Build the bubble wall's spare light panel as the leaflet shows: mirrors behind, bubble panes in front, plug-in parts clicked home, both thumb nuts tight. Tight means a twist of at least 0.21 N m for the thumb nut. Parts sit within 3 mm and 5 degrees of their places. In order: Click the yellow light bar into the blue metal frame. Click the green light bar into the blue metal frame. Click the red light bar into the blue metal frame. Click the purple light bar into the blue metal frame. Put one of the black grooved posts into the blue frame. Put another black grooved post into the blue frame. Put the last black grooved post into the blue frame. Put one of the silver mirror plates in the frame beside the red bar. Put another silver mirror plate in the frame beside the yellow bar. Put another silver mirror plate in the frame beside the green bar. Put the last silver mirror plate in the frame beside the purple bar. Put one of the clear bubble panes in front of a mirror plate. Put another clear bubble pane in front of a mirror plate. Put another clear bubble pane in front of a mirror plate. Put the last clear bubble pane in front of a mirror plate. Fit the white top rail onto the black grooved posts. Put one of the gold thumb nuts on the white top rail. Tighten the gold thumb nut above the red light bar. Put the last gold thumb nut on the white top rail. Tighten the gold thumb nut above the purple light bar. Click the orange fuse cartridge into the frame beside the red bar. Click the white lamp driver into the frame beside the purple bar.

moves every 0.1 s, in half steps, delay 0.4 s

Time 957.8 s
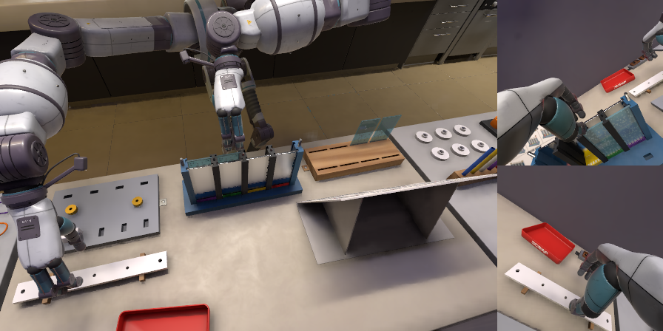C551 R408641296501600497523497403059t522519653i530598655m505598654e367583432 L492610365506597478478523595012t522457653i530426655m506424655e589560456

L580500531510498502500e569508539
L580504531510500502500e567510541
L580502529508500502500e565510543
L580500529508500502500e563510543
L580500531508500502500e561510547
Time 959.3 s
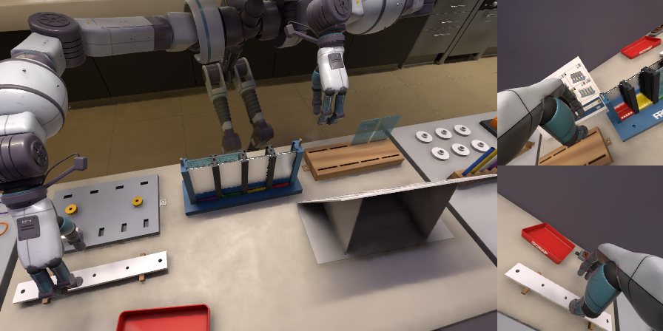C551 R408641296501600497523497403059t522519653i530598655m505598654e367583432 L557612392501600495476505597023t521463653i530420655m506420655e642571494

L582518535e541526573
L582512531e535524570
L576518531e531528566
L570518527e527526562
L562524525e523528556
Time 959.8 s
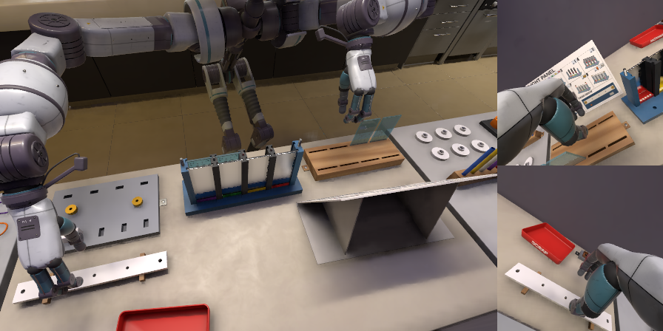C551 R408641296501600497523497403059t522519653i530598655m505598654e367583432 L579618401501600495476505597023t521463653i530420655m506420655e655578513

L552528523e519526548
L536536518e514524534
L518540510e510518522
L506540506
L502526500
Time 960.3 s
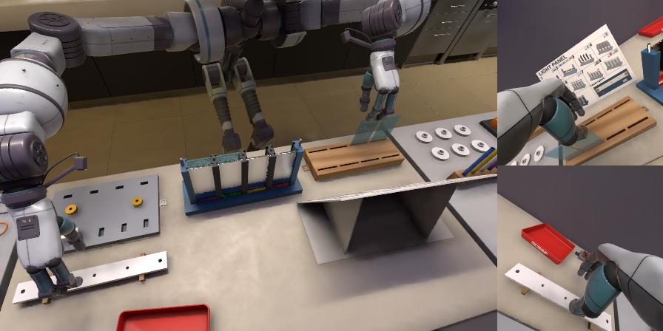C551 R408641296501600497523497403059t522519653i530598655m505598654e367584432 L598623409501600495476505597023t521463653i530420655m506420655e662586530

L500516500
L500510500
L500506500
hold
hold
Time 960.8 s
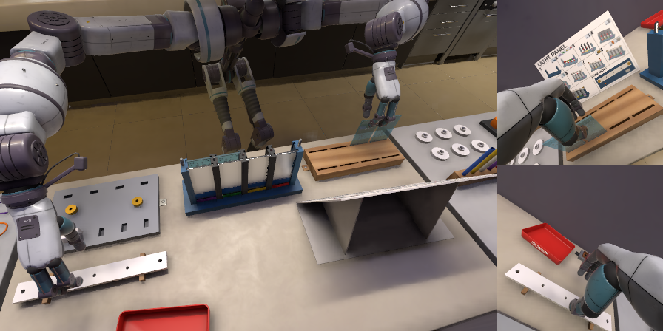C551 R408641296501600497523497403059t522519653i530598655m505598654e367583432 L602632411501600496476505597023t521463653i530420655m506420655e663590533

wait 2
L504502500t500497501i500504500m500504500
L506504500t500498499i500503499m500501499
Lt501493498i500506498m500503499
L502500500t500498500i500503500m500503500
Lt500499501i500503501m500504501
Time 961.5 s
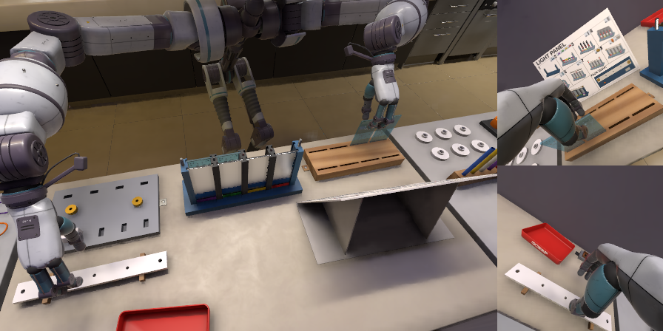C551 R408641296501600497523497403059t522519653i530598655m505598654e367583432 L602633411501600496476505597023t521463653i530420655m506420655e663590533

Lt499500501i500502501m500504500
Lt499497500i500505500m500505500
Lt500496500i500506500m500505500
Lt500496500i500506500m500505500
Lt500496500i500506500m500505500
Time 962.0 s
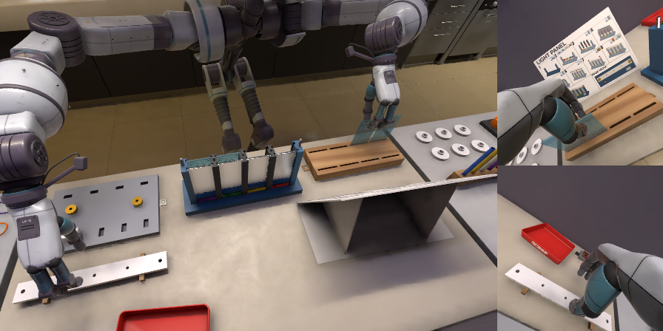C551 R408641296501600497523497403059t522519653i530598655m505598654e367583432 L603633411501600496476505597013t522459653i530426655m506426655e664591533

Lt500499500i500502499m500501500
Lt501494498i500504498m500501499
Lt501488496i499507497m500502498
Lt501486495i499509496m500504497
L500500500
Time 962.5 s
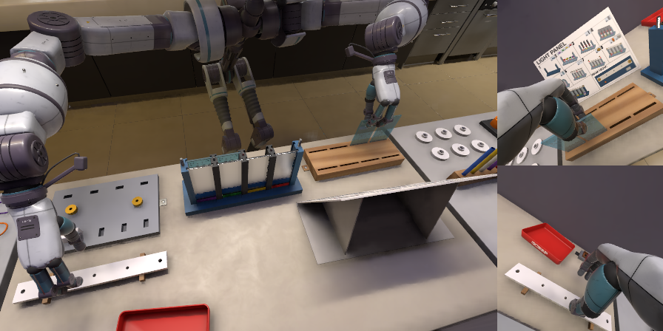C551 R408641296501600497523497403059t522519653i530598655m505598654e367583432 L603633411501600496476505597003t521455653i530433655m506432655e664591533

Li500510496m501505498
Li500510497
hold
hold
hold
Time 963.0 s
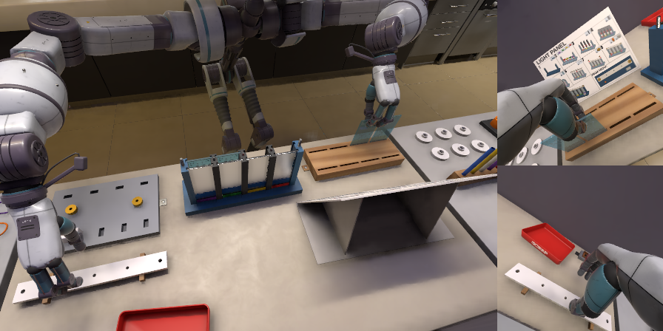C551 R408641296501600497523497403059t522519653i530598655m505598654e367583432 L603634411501600496476505597000t521454653i530433654m506432654e664591533

L500496500
L500490500
L500480500
L500472498
L500462498
L500454500e494476498
L500440498e492470496
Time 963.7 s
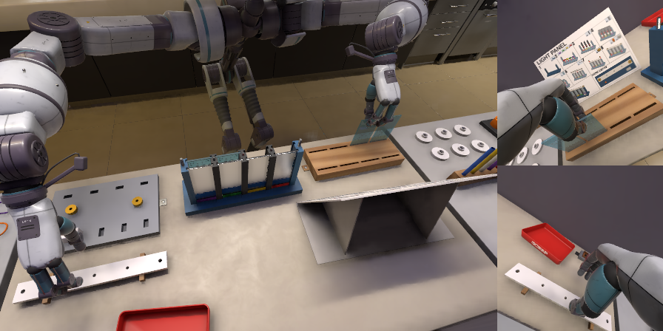C551 R408641296501600497523497403059t522519653i530598655m505598654e367583432 L603632411501600495476505597000t521454653i530434655m506433654e664590533

L500426498e492470494
L500418498e492468494
L502416500e490466494
L502416502e490466494
L500412502
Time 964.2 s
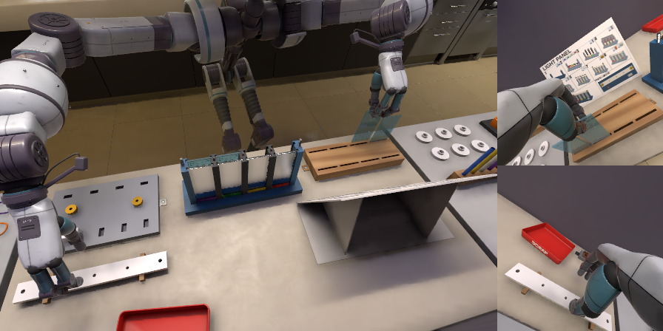C551 R408641296501600497523497403059t522519653i530598655m505598654e367584432 L603621410501600496476505597000t521454653i530434655m506433654e662586532

L490416502e488480478
L476424500e486486466
L456436491e479472458
L440442483e473462450
L428458477e471480432
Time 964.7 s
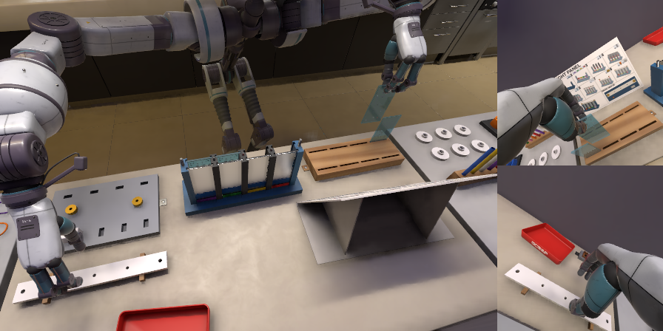C551 R408641296501600497523497403059t522519653i530598655m505598654e367583432 L603596411501600495476505597000t521454653i530434655m506433654e659576529

L424470471e467488426
L424488465e465484432
L424494463e461476437
L423496461t502487496m500504499e459476439
L423500461e457480439
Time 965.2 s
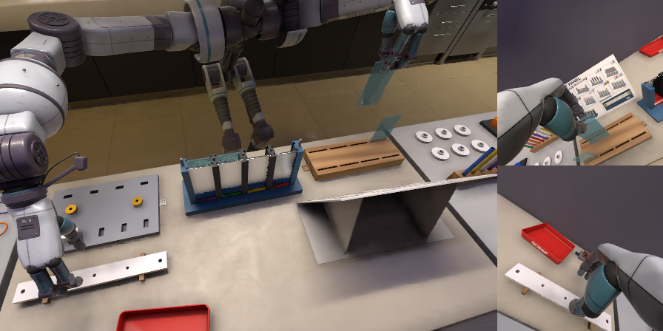C551 R408640296501600497523497403059t522519653i530598655m505598654e367583432 L589580407501600495476505597000t521454653i530434655m506433654e652570513

L421498461e455478439
L418500463e453480441
L416502463e449480443
L419502461e445482443
L419498461e443482445
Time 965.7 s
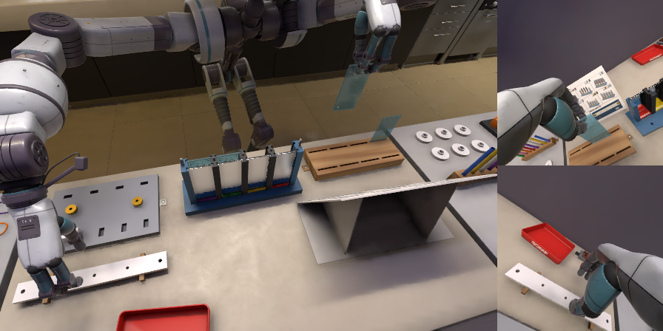C551 R408641296501600497523497403059t522519653i530598655m505598654e367584432 L570579398501600496476504597000t521454653i530434655m506433655e643565500

L423500461e443484449
L425500461e441486451
L424498463e439486453
L423496461e437488453
L421498459e433488455
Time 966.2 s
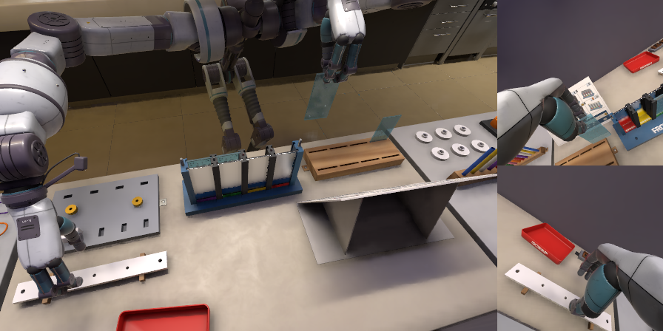C551 R408641296501600497523497403059t522519653i530598655m505598654e367583432 L548579387501600496476504597000t521454653i530434655m506433655e628559483

L423502459e431490457
L425504461e435494461
L432508467e442498467
L444516475e454504473
L460524483e470508480
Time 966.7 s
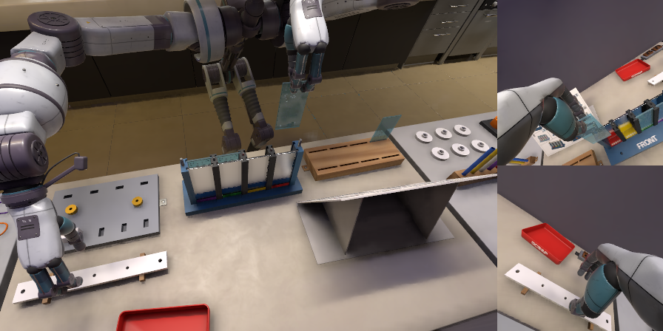C551 R408641296501600497523497403059t522519653i530598655m505598654e367583432 L526579376501600496476504597000t521454653i530434655m506433655e610555470

L476524490e484510488
L488522494e494510494
L494516498e500508496
L496508500e502502498
L498506500
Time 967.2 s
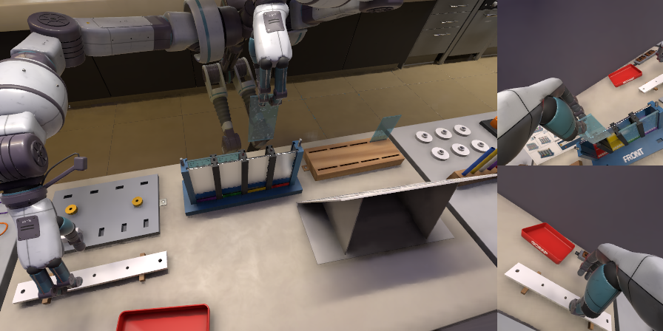C551 R408641296501600497523497403059t522519653i530598655m505598654e367583432 L510582368502600496476504597000t521454653i530434655m506433655e595555461

hold
L500502500
hold
hold
hold
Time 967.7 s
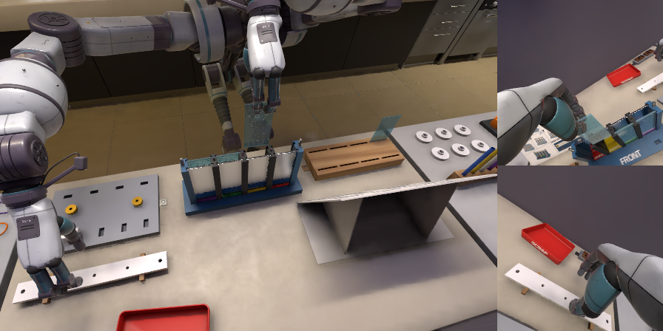C551 R408641296501600497523497403059t522519653i530598655m505598654e367583432 L508586367501600495476505597000t521454653i530434655m506433655e594557460

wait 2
L500504500498500500500
L500508502
L500508502498500498500
L500506502496500498500
hold
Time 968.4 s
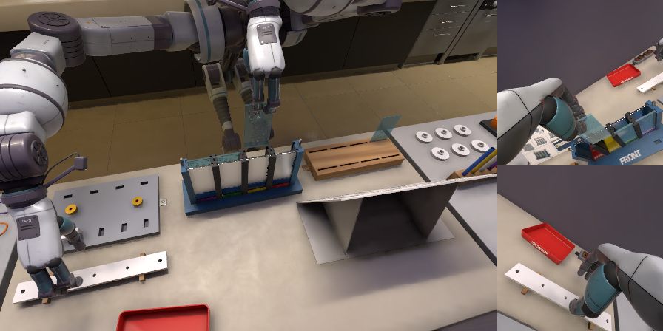C551 R408641296501600497523497403059t522519653i530598655m505598654e367583432 L508586367501600496476505597000t521454653i530434655m506433655e594557460

hold
L502500500
hold
hold
hold
